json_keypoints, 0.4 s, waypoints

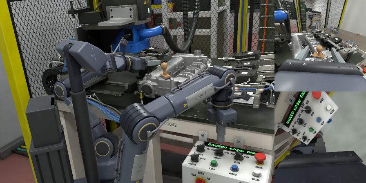R 421 -202 936, 0 0 -100, 0 -100 0, 0. L 323 222 1133, 95 28 -14, 28 -96 0, 77. Camera -37 -945 1451, 22 91 -35, 96 -26 -9
{"right": {"points": [421.4, -201.7, 1056.0, 421.4, -192.0, 936.0, 421.5, -212.0, 936.0]}, "left": {"points": [209.2, 188.2, 1149.2, 336.9, 175.2, 1132.6, 309.7, 268.0, 1132.6]}}

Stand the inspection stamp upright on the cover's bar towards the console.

{"right": {"points": [421.8, -202.0, 1055.3, 421.6, -192.1, 935.3, 421.7, -212.1, 935.3]}, "left": {"points": [173.4, 176.5, 1169.6, 301.0, 164.6, 1152.6, 273.2, 256.9, 1152.5]}}
